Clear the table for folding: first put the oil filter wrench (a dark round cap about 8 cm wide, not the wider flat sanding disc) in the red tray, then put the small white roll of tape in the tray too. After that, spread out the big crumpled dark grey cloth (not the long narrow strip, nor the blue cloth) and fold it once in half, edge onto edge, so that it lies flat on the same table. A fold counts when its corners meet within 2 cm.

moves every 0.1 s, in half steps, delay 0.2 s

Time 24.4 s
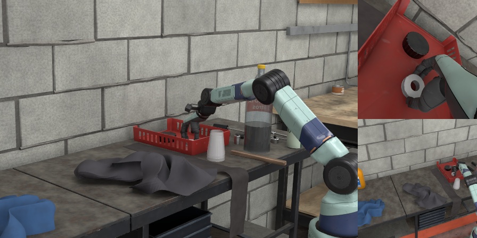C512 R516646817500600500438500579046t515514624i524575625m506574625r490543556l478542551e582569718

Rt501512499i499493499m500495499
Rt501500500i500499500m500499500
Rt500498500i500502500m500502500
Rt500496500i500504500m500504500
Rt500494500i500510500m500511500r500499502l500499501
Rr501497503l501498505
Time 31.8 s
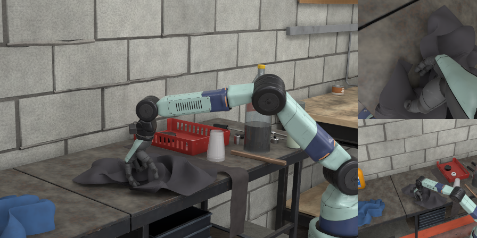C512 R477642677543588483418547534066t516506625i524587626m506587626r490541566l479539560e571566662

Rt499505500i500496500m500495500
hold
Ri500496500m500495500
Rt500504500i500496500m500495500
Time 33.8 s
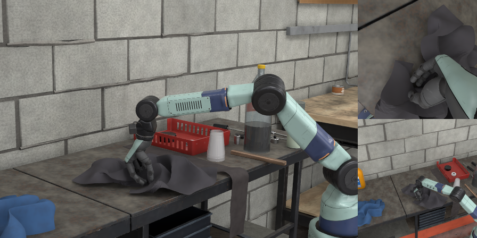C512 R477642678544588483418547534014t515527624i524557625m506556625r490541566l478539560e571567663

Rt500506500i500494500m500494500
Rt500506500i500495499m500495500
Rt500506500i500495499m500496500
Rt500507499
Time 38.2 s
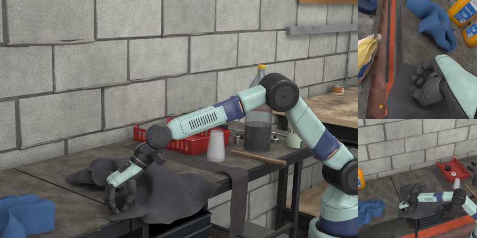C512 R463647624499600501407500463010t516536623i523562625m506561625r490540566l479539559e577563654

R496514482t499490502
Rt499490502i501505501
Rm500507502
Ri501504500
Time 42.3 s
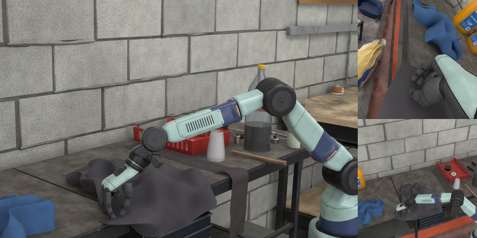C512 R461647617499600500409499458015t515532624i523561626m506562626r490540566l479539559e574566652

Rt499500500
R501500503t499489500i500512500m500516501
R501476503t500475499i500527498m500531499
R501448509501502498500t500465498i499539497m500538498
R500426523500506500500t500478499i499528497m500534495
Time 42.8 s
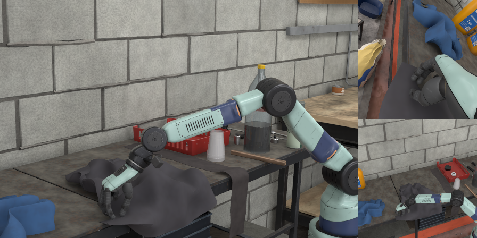C512 R461647617499600500409499458018t515530624i524563625m506564625r490540566l479539559e574566652

R502416549500514500500t500492500i500508500m500507499
R503414582501522498500i500495502m500493502
R505410606501528498500i500493502m500488503
R508408622501532498500i500496501
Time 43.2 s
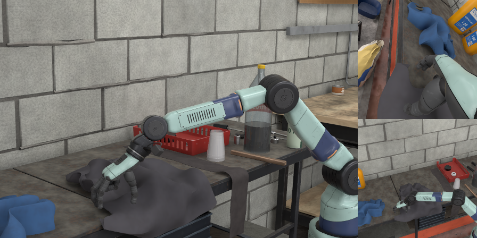C512 R462638620500600500408500461087t515500624i523599623m506604622r490540566l479539559e577564653

R508412626500534500500t500501500
R509418630500534500500
R508430634500534500500
R509444637500534500500
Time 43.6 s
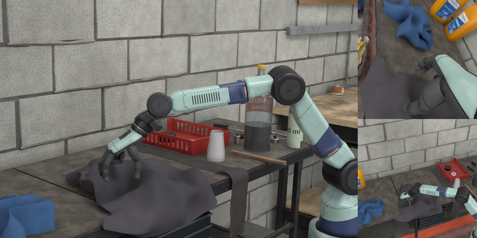C512 R463623638500600500403500477076t515501624i523592625m506592625r490540566l479539559e583557657

R509460643502536501500
R510474646502538501500
R511488650501538498500
R512496653500538500500
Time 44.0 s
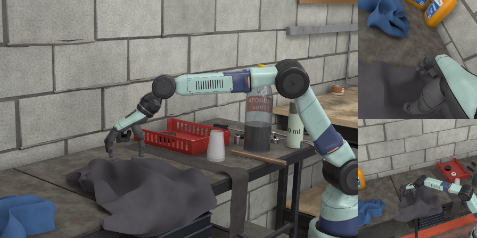C512 R464613659500600500400500496075t515502624i523592625m506592625r490540566l479539559e587553662

R513502655500538500500e495500520
R513504655500538500500
R511508655500538500500
R512508653502538501500
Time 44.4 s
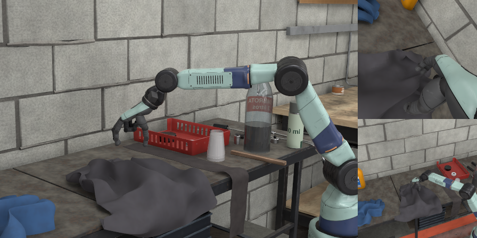C512 R466612684500600500401500517075t515502624i523592625m506592625r490540566l479539559e588552666

R509518637502534501500
R508534605503524499500
R503552569501514498500
R501562539
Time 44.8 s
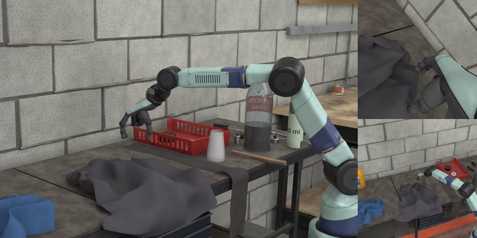C512 R468613708500600500407500537075t515502624i523592625m506592625r490540566l479539559e585554670

R501558522
R501540509
hold
hold
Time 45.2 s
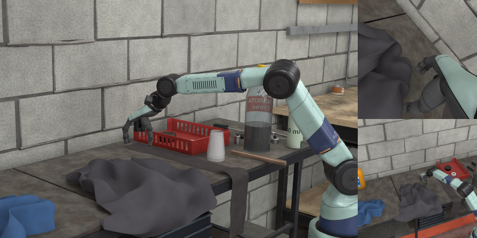C512 R468622717501600500410501543075t515502624i523592625m506592625r490540566l479539559e582556672

hold
hold
R491520497
R484540492499502502500
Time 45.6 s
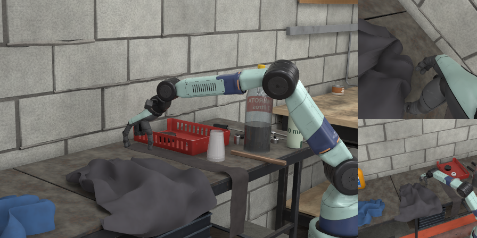C512 R468624718501600500409500543075t515502624i523592625m506592625r490540566l479539559e582556672

R476558489
R478560490
R483554494
R491548497
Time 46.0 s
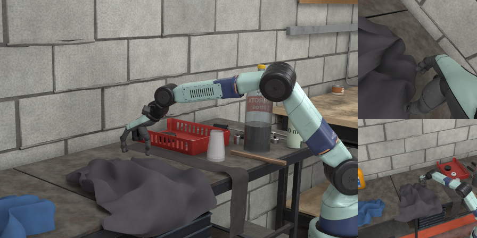C512 R466630717500600500410500543075t515502624i523592625m506592625r490540566l479539559e579558672

R494544498
R498542499
R500542500
R500540500
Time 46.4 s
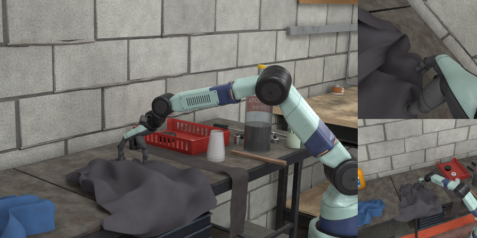C512 R464638716500600500410500543075t515502624i523592625m506592625r490540566l479539559e576561672

R500530500
hold
hold
hold
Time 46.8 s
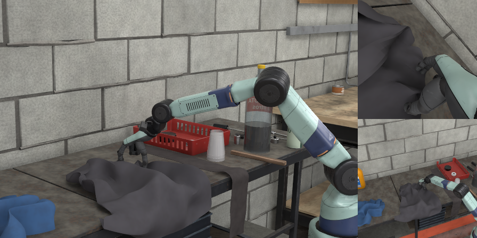C512 R464643716499600501410498543075t515502624i523592625m507592625r490540566l479539559e575562672

Rt501506500i500494500m500495500
hold
Rt500506500i500495500m500495501
Rt500506500i500495500m500495501
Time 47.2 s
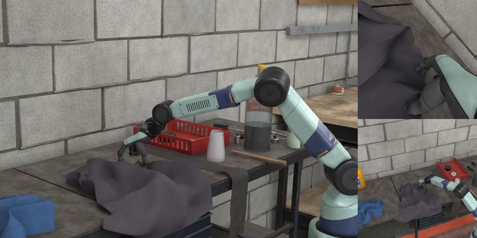C512 R464643716498600501410498543069t515505624i523587625m507590624r490540566l479539559e575562672

Rt500506500i500495500m500495501
Ri500495500m500495500
Rt500506500i500495500m500495500
Ri500495500m500495500
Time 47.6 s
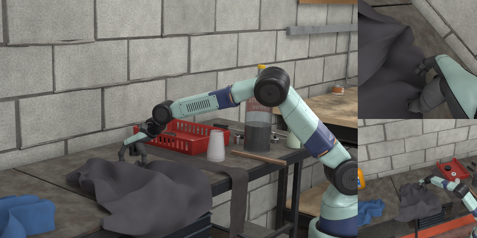C512 R464644716499600501410499543058t515510624i523582625m507584625r490540566l479539559e575562672

Rt500505500i500495500m500495500
Rt501504500i500495500m500495500
Rt501504500i500495500m500495500
Rt500504500i500495500m500495500
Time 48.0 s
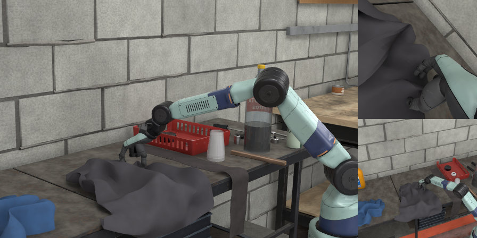C512 R464644716500600500410500543048t514514624i523576625m507579625r490540566l479539559e574562672

Rt500504500i500495500m500496500
Rt500504500i500495500m500496500
Rt500504500i500495500m500496500
Rt500504500i500495500m500496500
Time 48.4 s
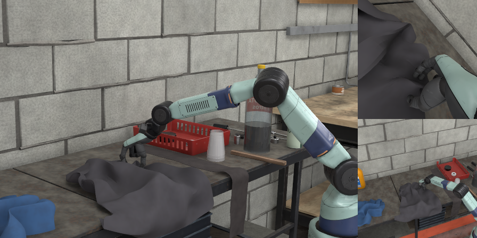C512 R464644716500600500410500543039t515518624i523570625m507573625r490540566l479539559e574562672

Rt500504500i500495500m500496500
Rt500505500i500495500m500496500
Rt500505500i500495500m500496500
Rt500505500i500495500m500496500
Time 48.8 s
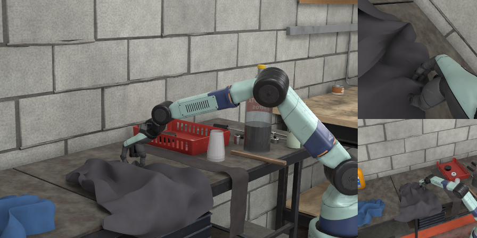C512 R464644716500600500410500543030t515521624i523564625m507568625r490540566l479539559e574562672

Rt500505500i500494500m500496500
Rt500506500i500494500m500495500
Rt501506500i500493500m500495500
Rt501507500i500493499m500495500
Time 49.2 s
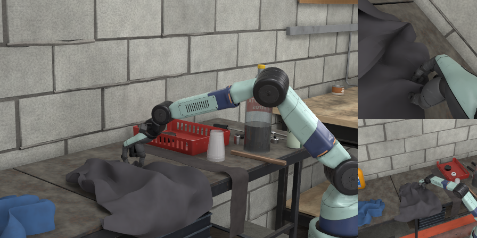C512 R464644716500600500410500543022t514524625i524559626m507563625r490540566l479539559e574562672

Rt501508500i500492499m500494500
Rt500508499i499492498m499494499
Rt500509499i499493498m499494499
Rt500509499m500494499
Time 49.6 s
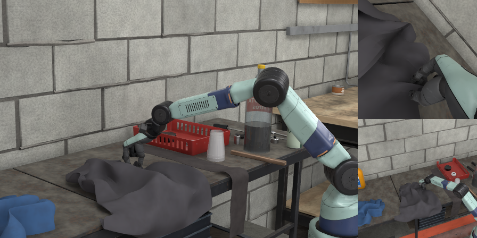C512 R464644716500600500410500543010t515529625i525552626m507557626r490540566l479539559e574562672

Rt501504499i500499500m500495500
Rm500495500
Rm500493499
Rt502512497i498495498m500496497
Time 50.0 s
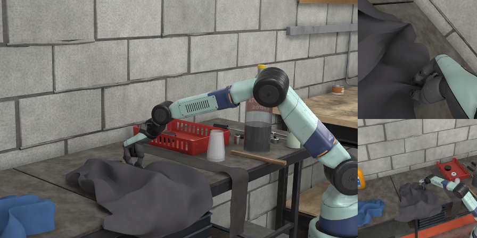C512 R464644716500600500410500543006t514530625i525549625m507553626r490540566l479539559e574562672

Rt503527491i496488495m499490493r500500498l500500498
Rt505540482i493483491m498484489r500500497
Rt506543478i492481490m497481488l501500497
Rr500500497
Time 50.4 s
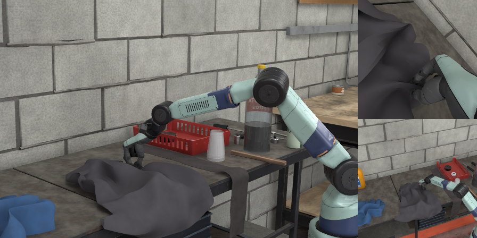C512 R464644716500600500410500543001t515533625i525547625m507552625r491540565l479539558e574562672

Rr500500497l501501498
Rm498481488l500500498
Rt506541478m498480488r499500497l500500498
Rl500500498
